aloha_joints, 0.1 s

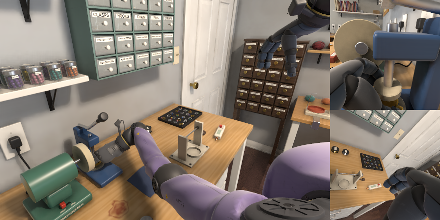R joints 134 -2 -71 82 -93 109 -97, 408 68 1284, 0 0 -100, 100 0 0, 83, tips 17 -11 104, 26 92 107, 7 92 107. L joints 64 16 5 37 -57 -94 140, 593 601 907, 29 65 -70, 84 -52 -13, 34, tips 19 -13 106, 26 -63 107, 7 -63 107. Torso joints 305. Camera -20 408 1377, 90 -12 -41, -14 -99 0
[1.114, 0.281, 0.090, 0.646, -0.994, -1.642, 2.451, 0.42, 0.019, -0.013, 0.106, 0.026, -0.063, 0.107, 0.007, -0.063, 0.107, 2.347, -0.035, -1.234, 1.424, -1.623, 1.904, -1.692, 1.00, 0.017, -0.011, 0.104, 0.026, 0.092, 0.107, 0.007, 0.092, 0.107, 0.305]

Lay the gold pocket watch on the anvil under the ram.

[1.113, 0.281, 0.091, 0.646, -0.991, -1.641, 2.451, 0.44, 0.019, -0.011, 0.106, 0.026, -0.065, 0.107, 0.007, -0.065, 0.107, 2.348, -0.035, -1.234, 1.423, -1.623, 1.905, -1.692, 1.00, 0.017, -0.011, 0.104, 0.026, 0.092, 0.107, 0.007, 0.092, 0.107, 0.305]
